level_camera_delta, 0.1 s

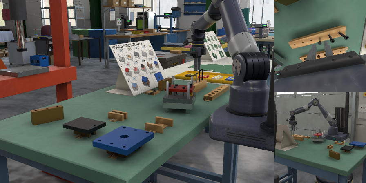R 332 274 1681, 0 100 -1, 52 1 85, 28. Base. Camera 1252, 0 23 97, 100 1 0

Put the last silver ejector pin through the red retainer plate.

R500500499500500500500
